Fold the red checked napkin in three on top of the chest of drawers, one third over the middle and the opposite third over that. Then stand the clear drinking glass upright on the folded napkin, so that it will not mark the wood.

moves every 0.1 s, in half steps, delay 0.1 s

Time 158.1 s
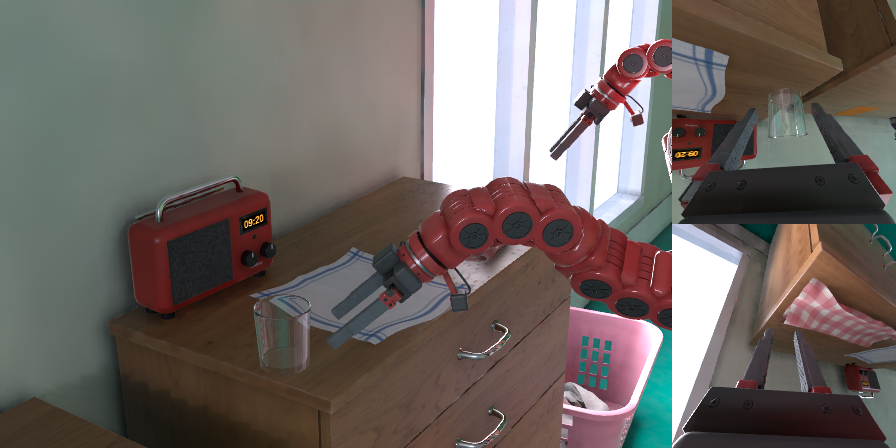C520 R610633712440579511481499402030e685610684 L495644540425566504494500400080e590624545

L487508498
L470518500
L450526500
L441528500
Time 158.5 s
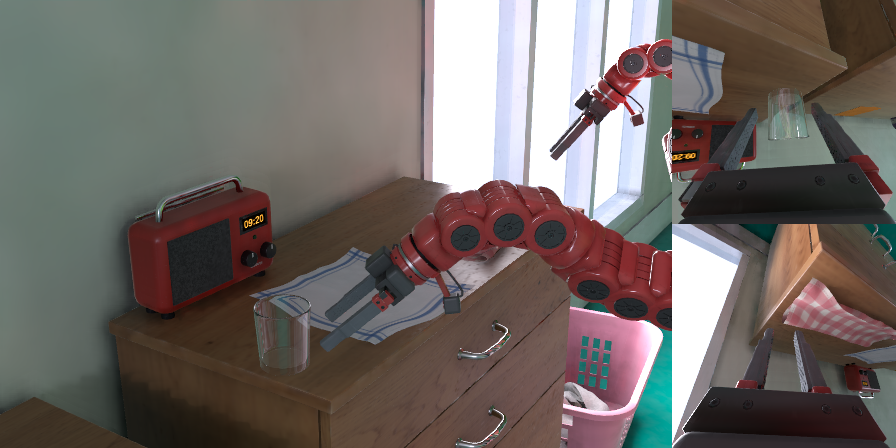C520 R610633712440579511481500402030e685610684 L490647541425566504494499400080e586624542

L435528501
L435524501
L442520502
L452512499
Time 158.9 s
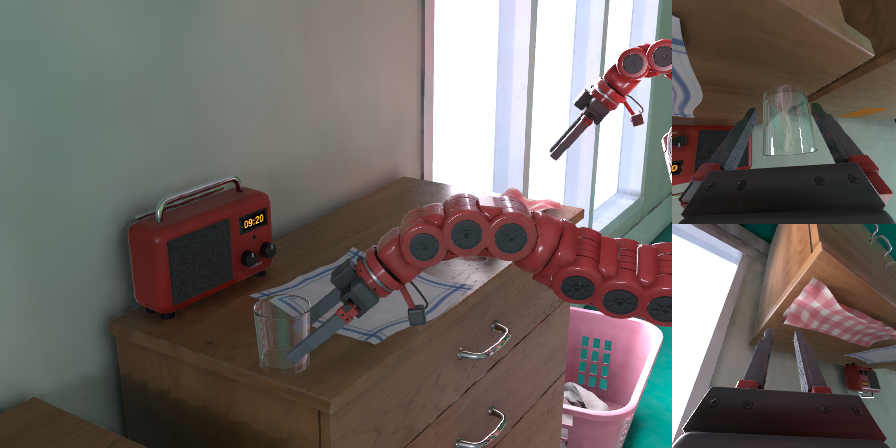C520 R610633712440579511481500402030e685610684 L478651541425566504494499400080e578619534

L464508501503502501500
L474506498
hold
hold
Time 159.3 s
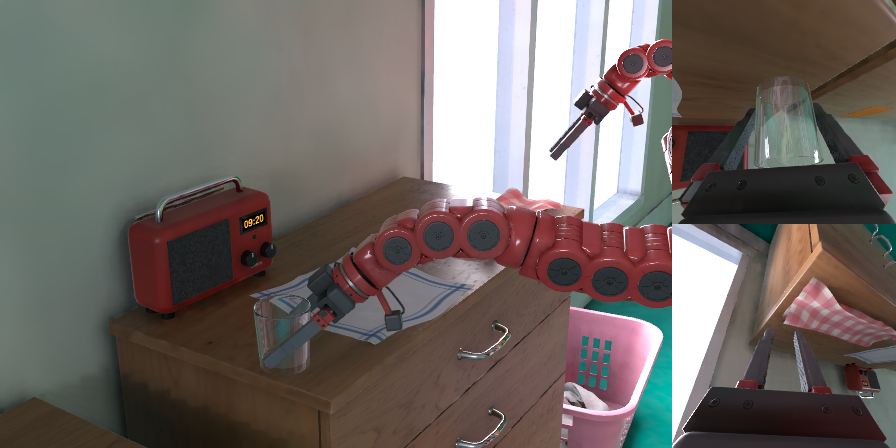C520 R610633712440579511481500402030e685610684 L472652542425566505494500400080e573614530

hold
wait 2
L501500497
L503500496
L503500496
